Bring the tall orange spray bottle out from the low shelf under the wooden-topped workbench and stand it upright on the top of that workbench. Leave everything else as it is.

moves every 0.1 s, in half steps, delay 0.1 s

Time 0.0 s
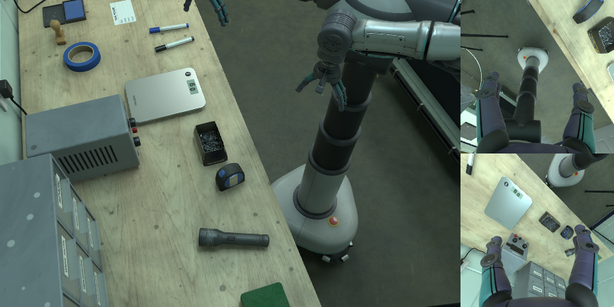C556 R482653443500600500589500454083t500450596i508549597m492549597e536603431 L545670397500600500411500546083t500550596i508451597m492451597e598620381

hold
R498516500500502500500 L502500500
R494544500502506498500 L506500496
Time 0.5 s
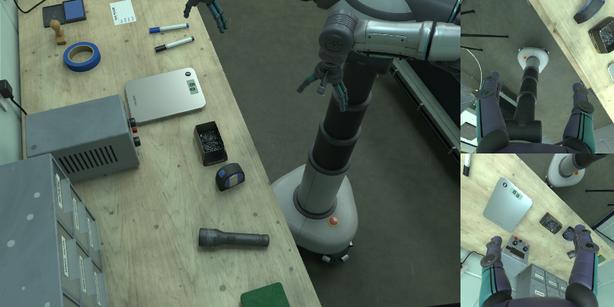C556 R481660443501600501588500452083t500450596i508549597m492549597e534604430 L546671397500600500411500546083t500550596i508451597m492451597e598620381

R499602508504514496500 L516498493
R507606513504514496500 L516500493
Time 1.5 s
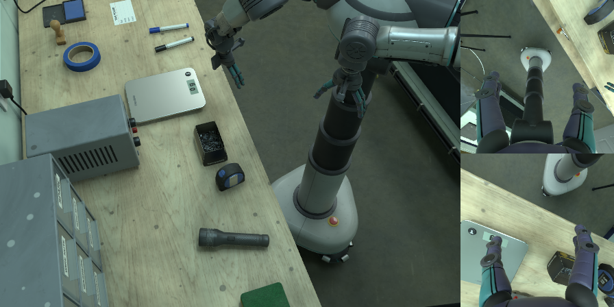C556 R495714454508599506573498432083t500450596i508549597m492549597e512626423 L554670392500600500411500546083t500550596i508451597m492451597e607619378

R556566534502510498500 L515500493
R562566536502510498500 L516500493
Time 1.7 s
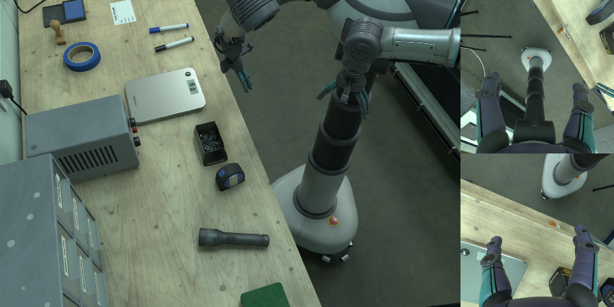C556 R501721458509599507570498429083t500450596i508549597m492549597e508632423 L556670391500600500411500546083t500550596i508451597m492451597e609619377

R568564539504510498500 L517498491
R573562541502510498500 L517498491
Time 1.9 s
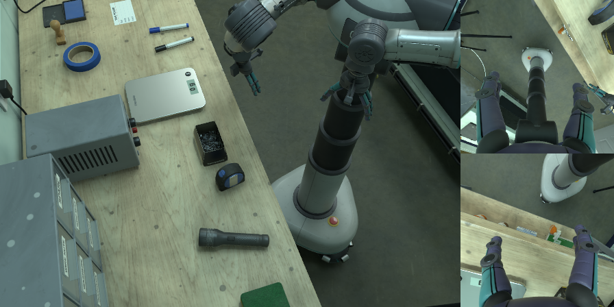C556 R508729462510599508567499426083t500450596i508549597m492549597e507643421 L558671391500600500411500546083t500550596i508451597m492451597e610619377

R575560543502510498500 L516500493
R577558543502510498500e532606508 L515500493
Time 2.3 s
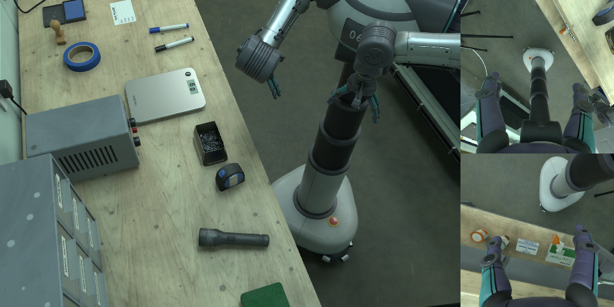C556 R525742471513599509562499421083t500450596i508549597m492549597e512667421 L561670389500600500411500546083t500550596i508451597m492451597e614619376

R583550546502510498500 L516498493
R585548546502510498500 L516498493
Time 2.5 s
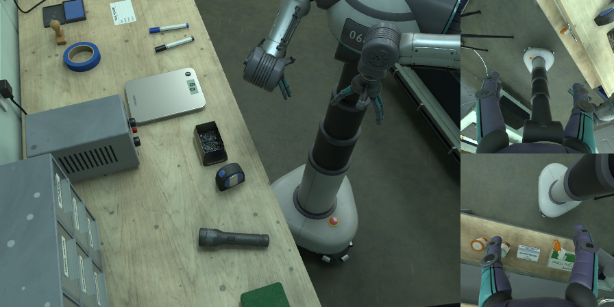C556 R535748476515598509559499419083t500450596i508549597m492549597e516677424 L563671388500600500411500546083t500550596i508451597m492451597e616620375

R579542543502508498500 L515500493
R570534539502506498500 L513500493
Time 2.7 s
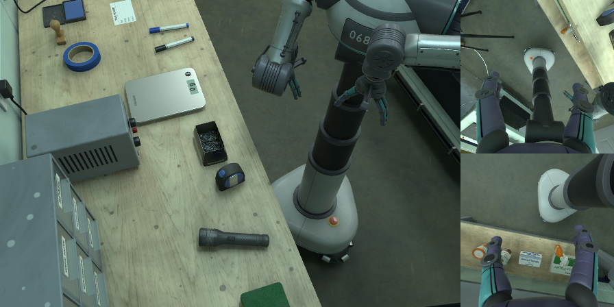C556 R544753481515598510556499417083t500450596i508549597m492549597e521686428 L565670387500600500411500546083t500550596i508451597m492451597e618620375

R556526530502506498500 L510500495
R541520523 L508500497
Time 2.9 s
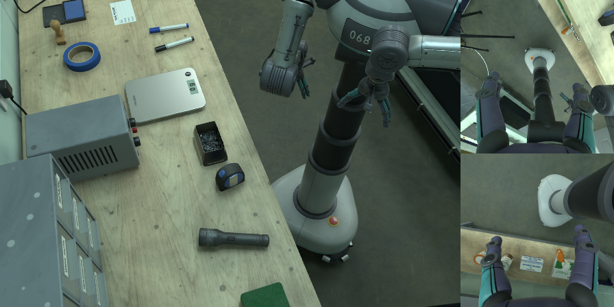C556 R551757485516598510554500416083t500450596i508549597m492549597e526692432 L566670386500600500411500546083t500550596i508451597m492451597e620620375

R525512514
hold
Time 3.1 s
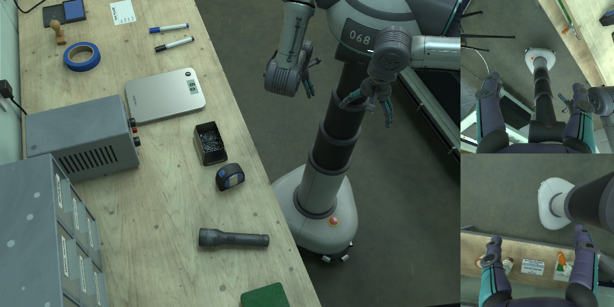C556 R555759487517598510553500415083t500450596i508549597m492549597e529696435 L567671386500600500411500546083t500550596i508451597m492451597e621620375

hold
hold
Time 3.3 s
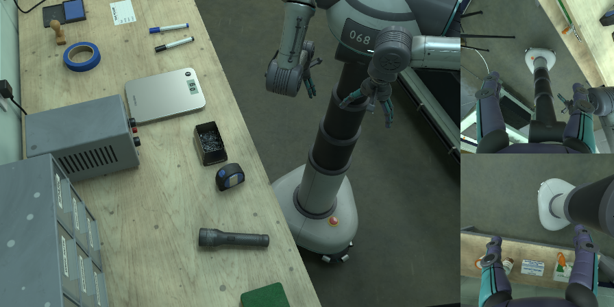C556 R556759488517598510553500415083t500450596i508549597m492549597e530696435 L567671386500600500411500546083t500550596i508451597m492451597e621620375

hold
R500500500
R500504500 L500504500
R500510500e498512500 L500510500e500512500
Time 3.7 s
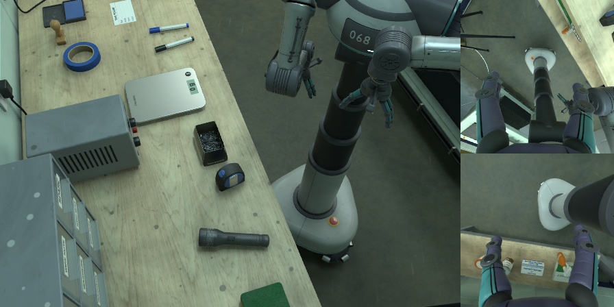C556 R556759488517598510553500415083t500450596i508549597m492549597e530696435 L567671386500600500411500546083t500550596i508451597m492451597e621620375

R500518500e498522500 L500518500e502522500
R500524500e498528500 L500524500e502528500
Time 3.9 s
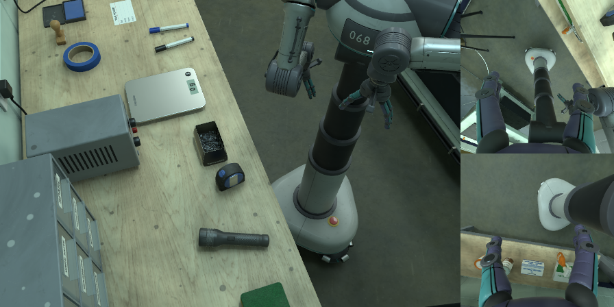C556 R556760488517598510553500415083t500450596i508549597m492549597e530697435 L567672386500600500411500546083t500550596i508451597m492451597e621621375

R500532500e500532500 L500530500e500532500
R500538500e500538500 L500538500e500538500
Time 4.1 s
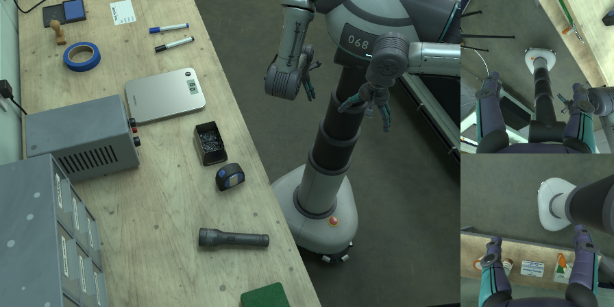C556 R556763488517598510553500415083t500450596i508549597m492549597e530700435 L567675386500600500411500546083t500550596i508451597m492451597e621624375

R500544502e500542502 L500544500e500542500
R500550502e502544504 L500550500e500544498
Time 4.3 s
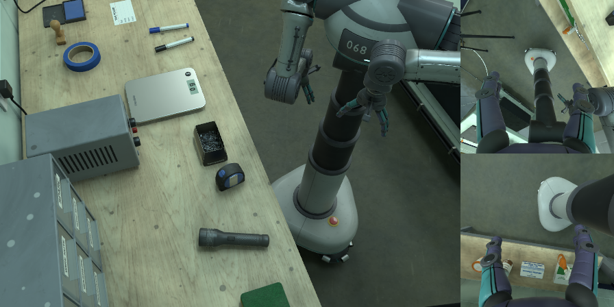C556 R556768488517598510553500415083t500450596i508549597m492549597e530704435 L567679386500600500411500546083t500550596i508451597m492451597e621629375

R500546500e502542502 L500546500e500542498
R500542500e500540500 L502542502e500542500
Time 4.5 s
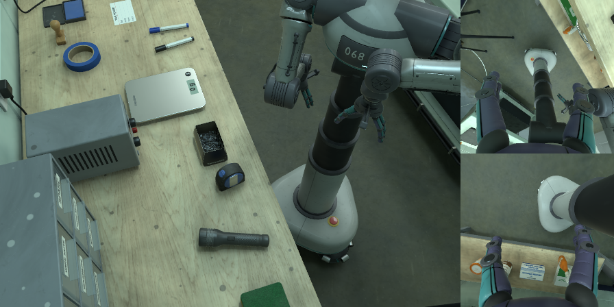C556 R556773488517598510553500415083t500450596i508549597m492549597e530709436 L567685386500600500411500546083t500550596i508451597m492451597e620634375

R500540500e500540500 L502540502e500540500
R500540500e500540500 L500540500e500540500
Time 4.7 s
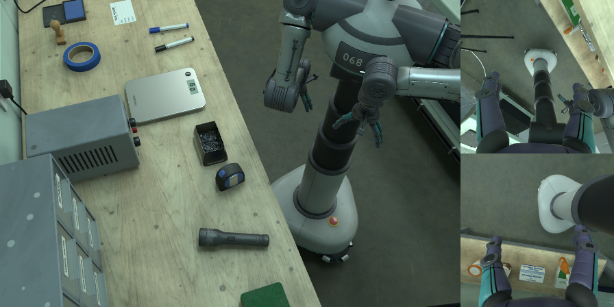C556 R556778488517598510553500415083t500450596i508549597m492549597e530714436 L567689386500600500411500546083t500550596i508451597m492451597e620638374

R500540500e500540500 L500540500e500540500
R500540500e500540500 L500540500e500540500
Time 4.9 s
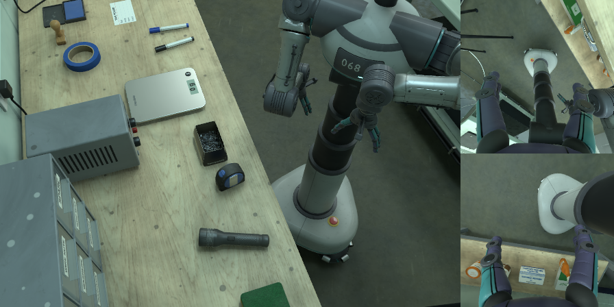C556 R556783488517598510553500415083t500450596i508549597m492549597e530718436 L567694386500600500411500546083t500550596i508451597m492451597e620643374

R500538500e500540500 L500538500e500540500
R500540500e500540500 L500540500e500540500
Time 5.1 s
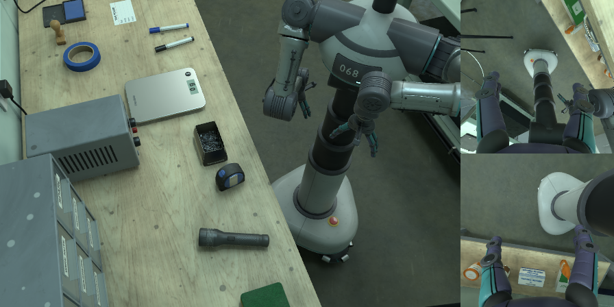C556 R556787488517598510553500415083t500450596i508549597m492549597e530723436 L567699386500600500411500546083t500550596i508451597m492451597e620647374

R500540500e500540500 L500540500e500540500
R500538500e500540500 L500538500e500540500
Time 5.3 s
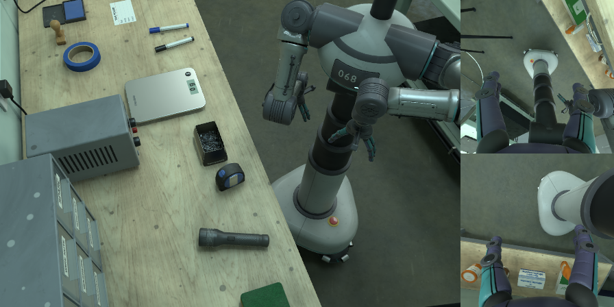C556 R556792488517598510553500415083t500450596i508549597m492549597e530727436 L567703386500600500411500546083t500550596i508451597m492451597e620652374

R500540500e500540500 L500540502e500540500
R500540500e500540500 L500540502e500540500
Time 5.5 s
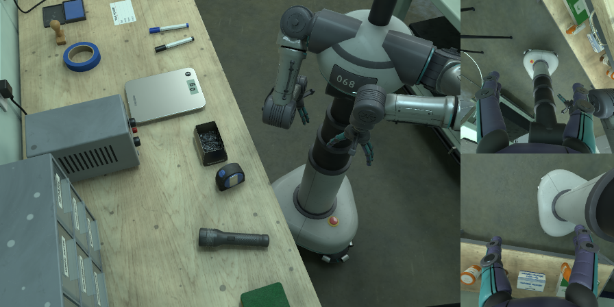C556 R556796488517598510553500415083t500450596i508549597m492549597e530732436 L567708386500600500411500546083t500550596i508451597m492451597e620656374

R500538500e500540500 L500538500e500540500
R500538500e500540498 L500536500e500540500
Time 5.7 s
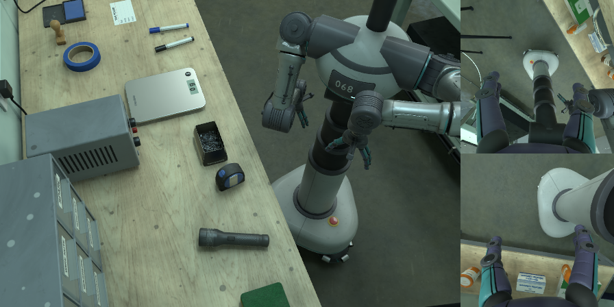C556 R556801488517598510553500415083t500450596i508549597m492549597e530736436 L567712386500600500411500546083t500550596i508451597m492451597e620661374

R500540500e500540500 L500540500e500540500
R500540500e500540500 L500540500e500540500
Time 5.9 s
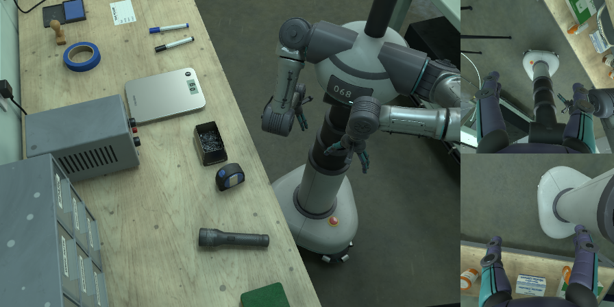C556 R556805488517598510553500415083t500450596i508549597m492549597e530741436 L567716386500600500411500546083t500550596i508451597m492451597e620665374

R500540500e500540500 L500540500e500540500
R500540500e500540500 L500540500e500540500
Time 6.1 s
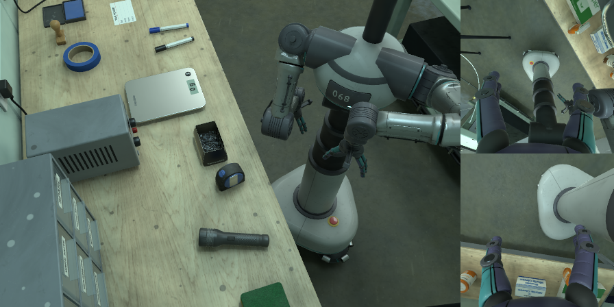C556 R556810488517598510553500415083t500450596i508549597m492549597e530745436 L567721386500600500411500546083t500550596i508451597m492451597e620670374

R500540500e500540500 L500540500e500540500
R500538500e500540500 L500538500e500540500
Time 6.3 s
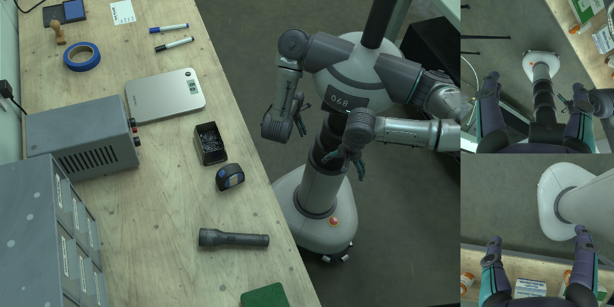C556 R556814488517598510553500415083t500450596i508549597m492549597e530750436 L567726386500600500411500546083t500550596i508451597m492451597e620674374

R500538500e500540500 L500538500e500540500
R500540500e500540500 L500538500e500540500
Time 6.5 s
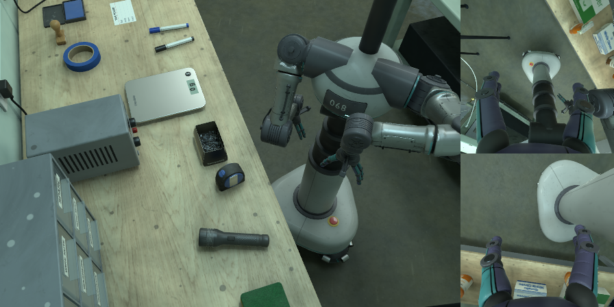C556 R556819488517598510553500415083t500450596i508549597m492549597e530754436 L567730386500600500411500546083t500550596i508451597m492451597e620679374

R500538500e500540500 L500538500e500540500
R500540500e500540500 L500540502e500540500
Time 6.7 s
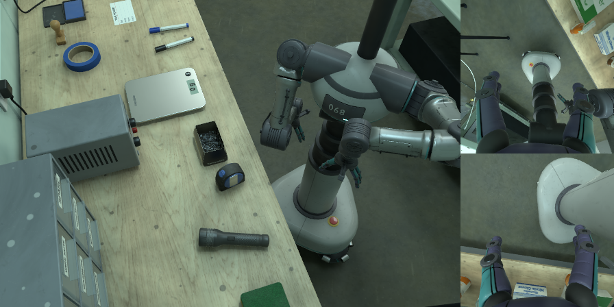C556 R556823488517598510553500415083t500450596i508549597m492549597e530759436 L567734386500600500411500546083t500550596i508451597m492451597e620683374

R500542500e500540500 L502542502e500540500
R500540502e500540500 L502540500e500540500
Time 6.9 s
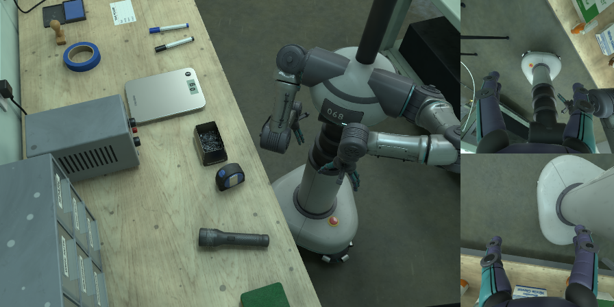C556 R556828487517598510553500415083t500450596i508549597m492549597e530763436 L567739386500600500411500546083t500550596i508451597m492451597e620688374

R500538502e500540500 L500538500e500540500
R500538500e500540500 L500538500e500538500
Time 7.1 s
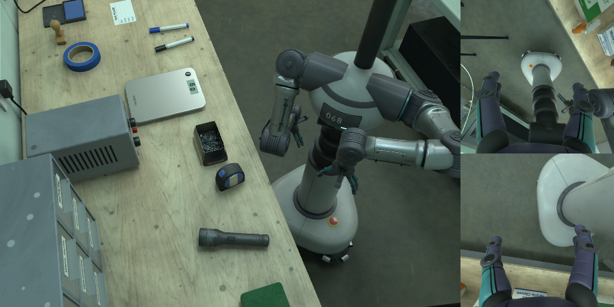C556 R556832488517598510553500415083t500450596i508549597m492549597e530768436 L567744386500600500411500546083t500550596i508451597m492451597e621692374

R500538500e500540500 L500538500e500538500
R500536500e500538498 L500536500e500538500
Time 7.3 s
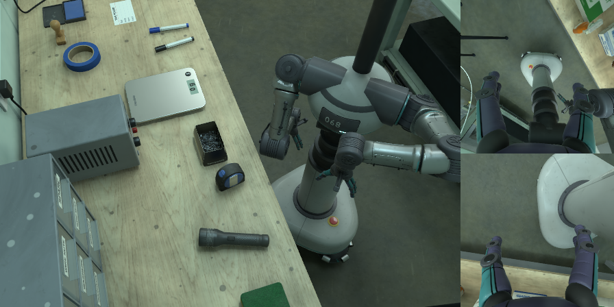C556 R556837488517598510553500415083t500450596i508549597m492549597e530772436 L567748386500600500411500546083t500550596i508451597m492451597e620697374

R500530500e498536498 L500530500e500536502
R500524500e498532496 L500524500e502532502
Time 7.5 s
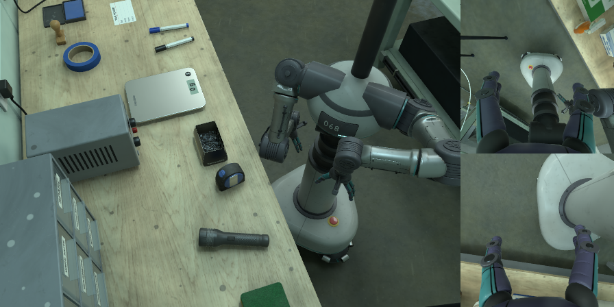C556 R556841488517598510553500415083t500450596i508549597m492549597e530777436 L567752386500600500411500546083t500550596i508451597m492451597e621701374

R500516500e500522498 L500516500e500522502
R500508500e500510500 L500508500
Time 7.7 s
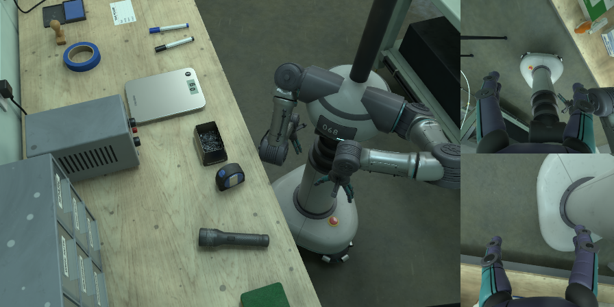C556 R556843488517598510553500415083t500450596i508549597m492549597e530780435 L567755386500600500411500546083t500550596i508451597m492451597e621704375

hold
hold
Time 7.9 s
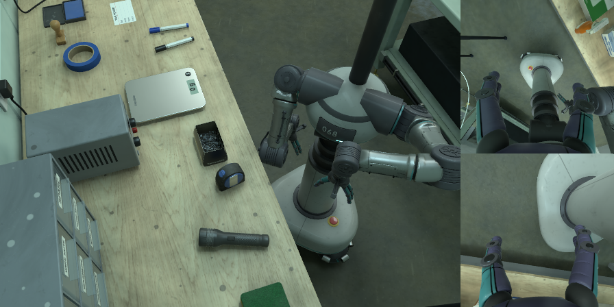C556 R556844488517598510553500415083t500450596i508549597m492549597e530782435 L567756386500600500411500546083t500550596i508451597m492451597e621706375

R489512489497504508500t500501500i500499500m500499500
R474524476493506518500t500505500i500495500m500495500
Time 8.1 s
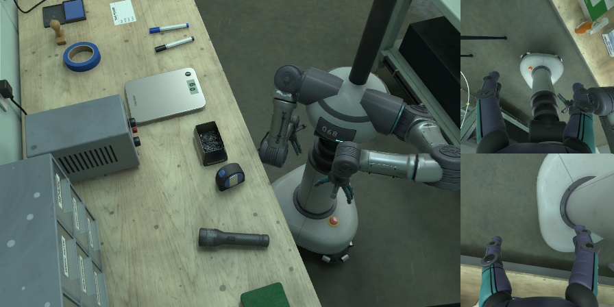C556 R556844488517598510553500415083t500450596i508549597m492549597e530782435 L567756386500600500411500546083t500550596i508451597m492451597e621706375

R461528459488506523500t500508500i500492500m500492500
R454530445486508529500t500507500i500497500m500497500
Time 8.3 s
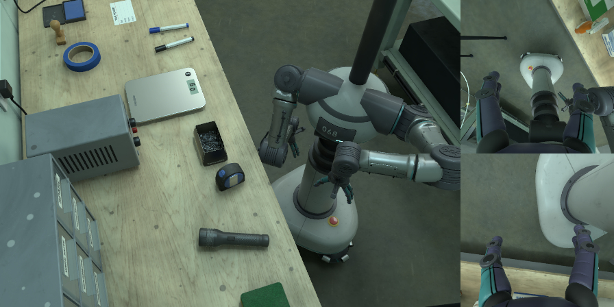C556 R553847485510599508551501414083t500452596i508547597m492547597e530781435 L567756386500600500411500546083t500550596i508451597m492451597e621706375

R448526434486510531500t500512502i500491502m500491502
R447520428486508531500t500498500i500500499m500500499
